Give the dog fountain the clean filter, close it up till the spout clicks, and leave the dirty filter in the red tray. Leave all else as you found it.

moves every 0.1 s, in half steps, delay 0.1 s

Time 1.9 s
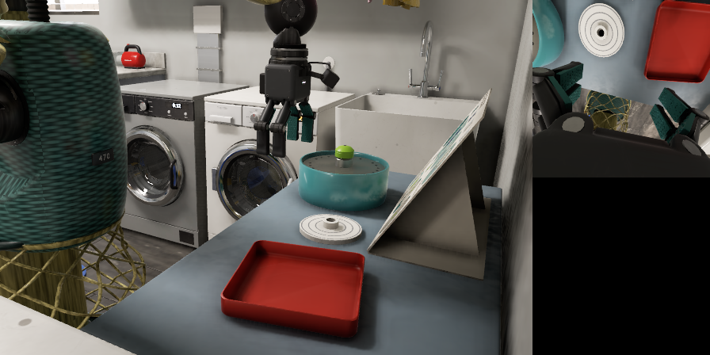C518 R507545444500600500454500411112e409418442

hold
B500500506
B500500521
R501500503 B500500538
B500500547
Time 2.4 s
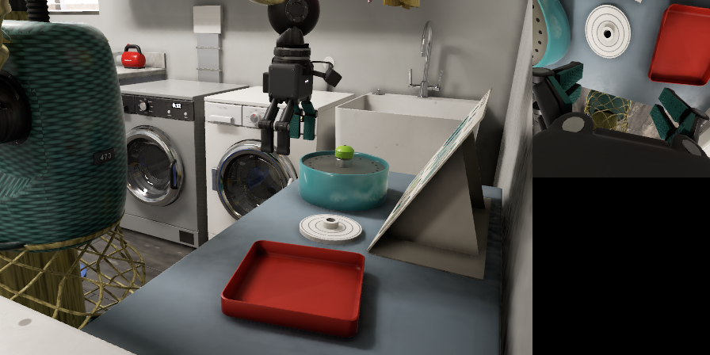C518 R510545450500600500457500410112e411417443

B500500545
B500500532
hold
hold
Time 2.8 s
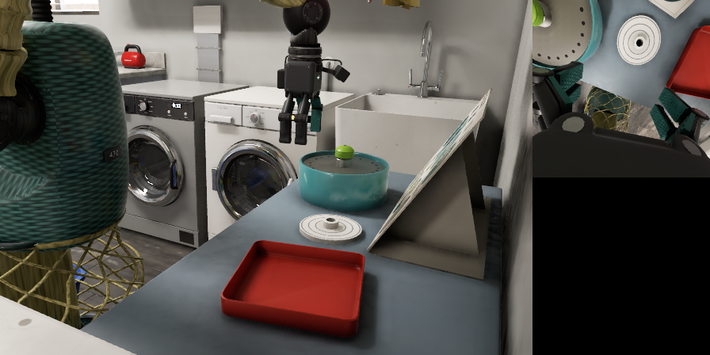C518 R516545467500600500468500405112e419418449

R499500497
hold
hold
hold
R516500520500500500492
